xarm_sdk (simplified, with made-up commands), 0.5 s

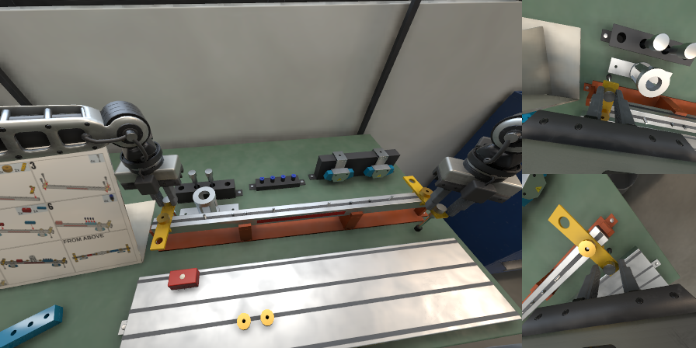R 339 -460 113, 1 0 -100, -50 -87 0, 33. L 436 178 113, 1 1 -100, 0 -100 -1, 19. Base. Head -7 46. Camera 120 -10 502, 69 -8 -72, -12 -99 0
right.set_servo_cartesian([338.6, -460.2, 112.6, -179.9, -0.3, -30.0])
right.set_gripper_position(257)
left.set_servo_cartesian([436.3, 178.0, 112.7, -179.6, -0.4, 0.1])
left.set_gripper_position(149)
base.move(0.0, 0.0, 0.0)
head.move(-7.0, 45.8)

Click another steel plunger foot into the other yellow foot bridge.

right.set_servo_cartesian([338.5, -460.3, 112.6, -179.9, -0.3, -30.0])
left.set_servo_cartesian([436.4, 178.3, 121.4, -180.0, -0.2, 0.1])
left.set_gripper_position(0)
base.move(-0.2, 0.0, 0.0)
